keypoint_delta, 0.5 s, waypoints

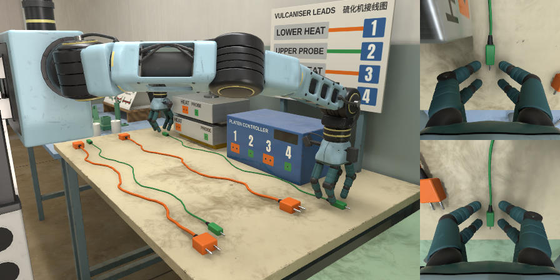R 287 346 748, 0 100 0, 80 0 59, 28, tips 19 -22 131, 19 22 131, -19 22 131, -19 -22 131. L -216 345 1439, 0 100 0, -81 -1 -59, 28, tips 19 22 131, 19 -23 131, -19 -22 131, -19 23 131. Base. Camera 375, 0 27 96, 100 1 0

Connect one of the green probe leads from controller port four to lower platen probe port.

R500516502497500498504500503t500499500i500500500m500500500r500500500 L500516496501501500501500500t500500500i500500500m500500500r500500500 B500500500
